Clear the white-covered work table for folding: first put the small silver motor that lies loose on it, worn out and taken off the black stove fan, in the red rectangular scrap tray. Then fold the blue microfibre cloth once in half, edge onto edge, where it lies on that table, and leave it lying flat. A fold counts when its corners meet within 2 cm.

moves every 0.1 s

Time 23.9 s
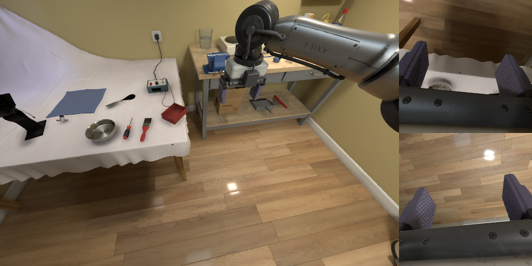C551 R532565338500600500598500518094e597532291 L370583246500600500402500482094e363545165 E490551

hold
B500501498
B500503492
B500507484
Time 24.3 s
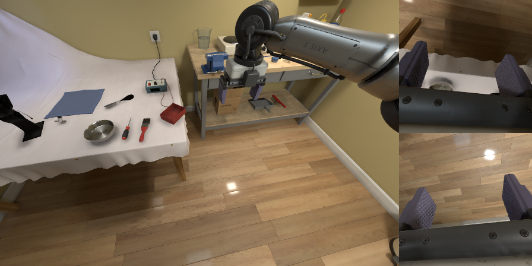C551 R533565338500600500599500517094e597532291 L370583247500600500401500483094e363545165 E490551

B500511475
B500515467
B499518460
B498521454
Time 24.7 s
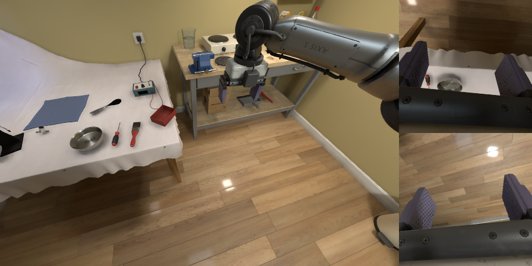C551 R534563334500600500599500516094e598529288 L370581245500600500401500484094e364543162 E490551

B498524447
B496528441
B494531435
B492533431
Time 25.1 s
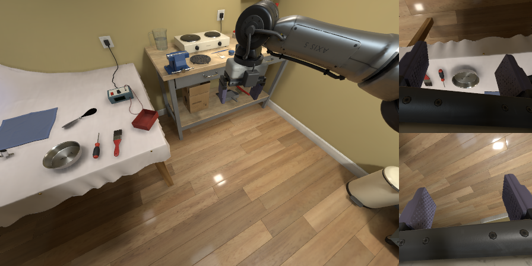C552 R533565335500600500599500515094e596532289 L368583248500600500401500485094e361545164 E490551

B490535427
B488536424
B484537421
B481537420
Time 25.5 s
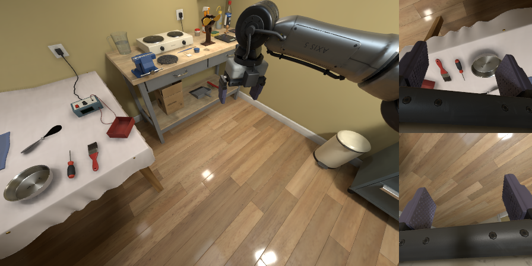C551 R532566334500600500599500514094e595532289 L367584249500600500401500486094e360546165 E490551

B479537418
B477536419
B475533420
B474531421
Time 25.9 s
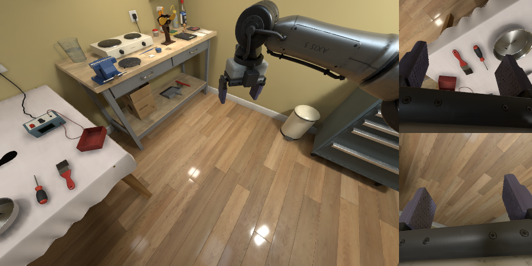C551 R533564336500600500599500516094e595531292 L369582247500600500401500484094e363545164 E490551

B474528424
B473524427
B474521431
B475518435
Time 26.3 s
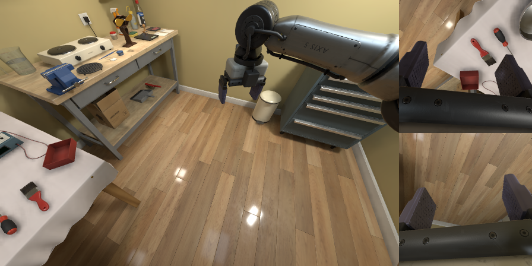C551 R530566339500600500599500517094e595532291 L368584248500600500401500483094e360546168 E490551

B476515441
B479512448
B482510454
B485508461
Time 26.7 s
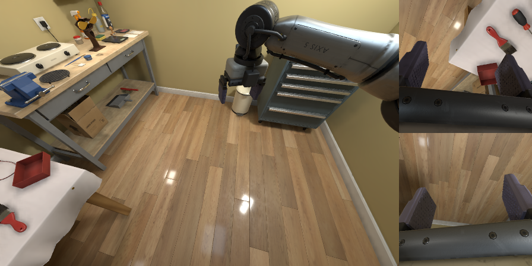C551 R529563336500600500599500516094e593529290 L366581247500600500401500484094e358543165 E490551

B487505468
B490503476
B494503484
B497502492
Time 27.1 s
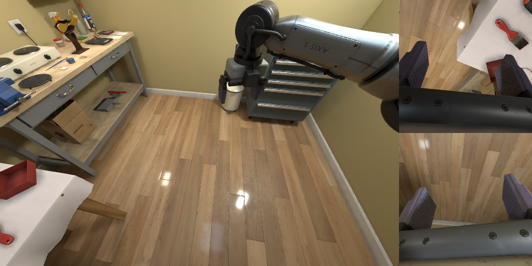C551 R532568343500600500598500517094e597534296 L370586252500600500402500483094e362548171 E490551

hold
hold
hold
hold
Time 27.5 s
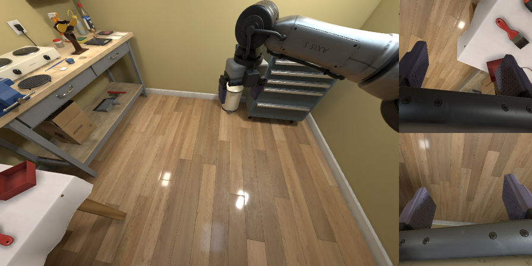C551 R532568343500600500598500517094e597534296 L369586252500600500402500483094e363548171 E490551

hold
hold
E502499
E516496
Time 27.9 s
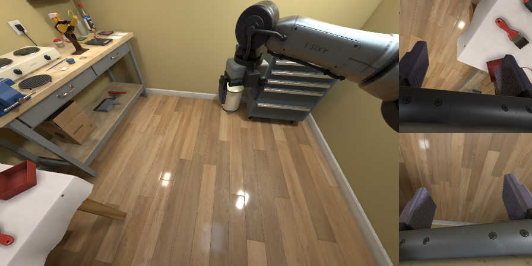C551 R532568343500600500599500517094e597534296 L370586252500600500401500483094e362548171 E490551

E542491
E574485
E604478
E629472
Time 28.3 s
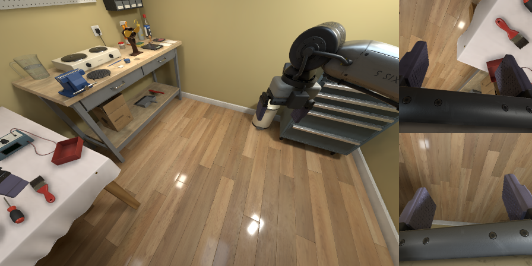C547 R555566325500600500600500490094e605533262 L374584281500600500400500510094e346546205 E509547

E646469
E654467
E652468
E640470
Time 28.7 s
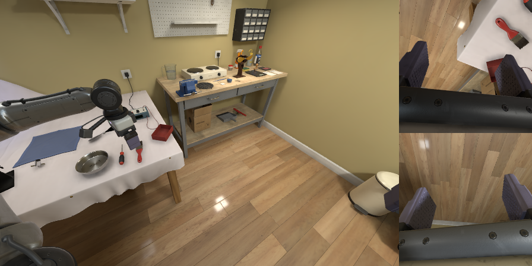C540 R601567272500600500574500433094e603533191 L429585344500600500426500567094e361547300 E547539

E618475
E589481
E555488
hold
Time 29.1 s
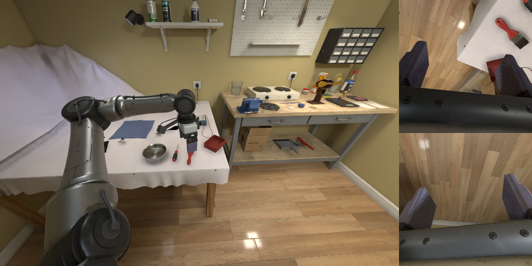C535 R612571221500600500538500407094e579538147 L488589360500600500462500593094e408551350 E569534

hold
hold
hold
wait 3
R500503500e500503500 L500503500e500503500
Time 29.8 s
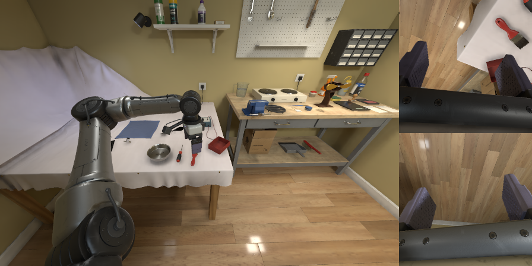C535 R611571217500600500534500406094e576538144 L493590360500600500466500594094e412552353 E570534

R500509500e500509500 L500509500e500509500
R500517500e500516500 L500516500e500516500
R500523500e500521499 L500522500e500520500
R500525500e501523499 L500526500e499521500
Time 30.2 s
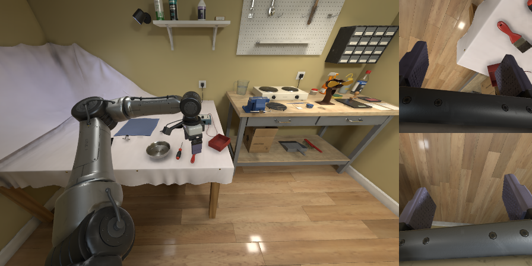C534 R610573217500600500534500406094e574537145 L493591362500600500466500594094e412551355 E570534

R500522500e501521499 L500523500e499520500
R500519500e500519500 L500520500e500519500
R500519500e500519500 L500519500e500519500
R500519500e500519500 L500518500e500519500
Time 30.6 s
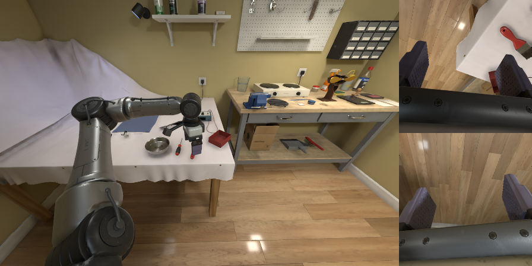C535 R611576214500600500534500406094e575540142 L493594359500600500466500594094e412553352 E570534

R500518500e500518500 L500517500e500518500
R500518500e500518500 L500518500e500518500
R500517500e500518500 L500518500e500518500
R500517500e500518500 L500517500e500518500
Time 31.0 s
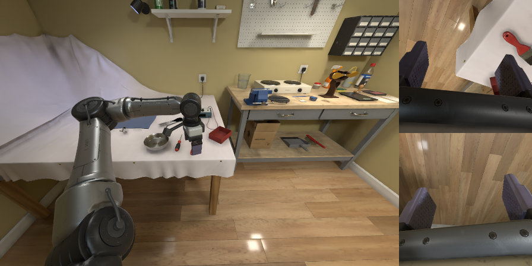C534 R609575221500600500534500406094e574540148 L490593365500600500466500594094e409553358 E570534

R500515500e499517501 L500514500e500518500
R500508500e499512501 L500508500e500515500
hold
L500500500
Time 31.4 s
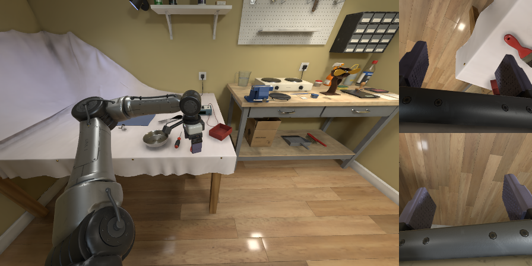C534 R612570217500600500535500406094e576537145 L493589361500600500466500594094e412551354 E570534

R500501500
hold
hold
L498501503501501500500
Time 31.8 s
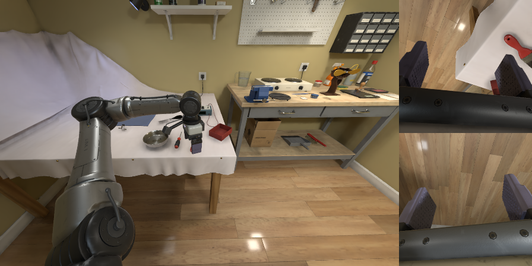C534 R612571217500600500534500406094e576537144 L493589361500600500466500594094e412551353 E570534

L495501509502502501500
L488501519505504502500
L480502530508506503500
L472503540510508505500
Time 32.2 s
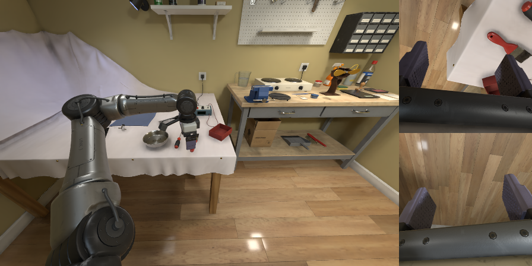C534 R612571217500600500534500406094e576537144 L486590371497600509473490596094e409548351 E570534

L465504548511511507500
L460505551512511508500
L456505550511510510500
L453505548510510511500
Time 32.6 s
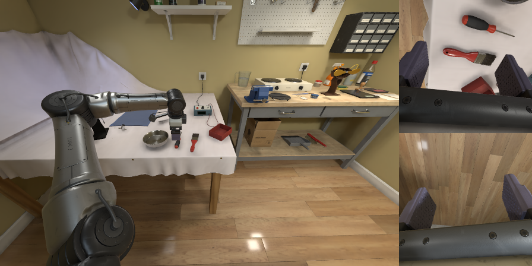C534 R612571217500600500534500406094e576537144 L468592393486596526491472596094e403543345 E570534

L452506546509510512492
L450506544507509513500
L449507542506508514478
L447507541505507514500
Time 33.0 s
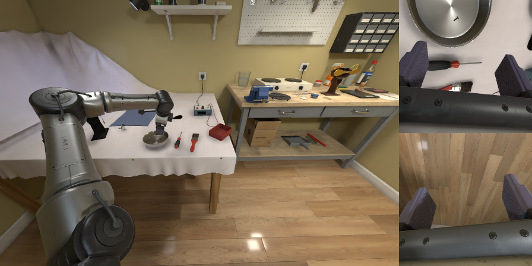C534 R612571217500600500534500406094e576537144 L446595412473588538510464593089e399540341 E570534

L446507539504506514472
L445507536503506514500
L444508534503506514489
L443508532502505513500
